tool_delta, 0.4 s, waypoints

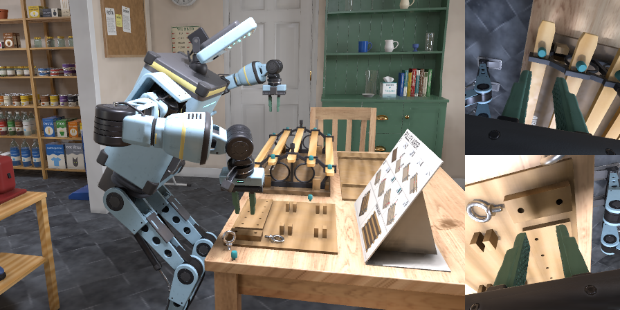R 27 407 1065, 7 95 29, -98 1 22, 31. L 204 264 2068, 0 100 0, 98 0 -22, 26. Base. Camera 1250, 0 23 97, 100 2 0

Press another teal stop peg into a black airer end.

R618507497499534499500 B500500500
